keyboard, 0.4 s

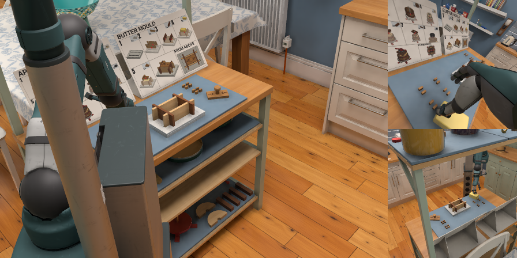R -300 834 1218, -28 95 14, 45 0 90, 75, tips 15 1 124, 21 91 126, 4 92 125. Base. Camera 961, -3 59 81, 100 4 0

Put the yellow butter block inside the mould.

> d20 f17 s23 e2
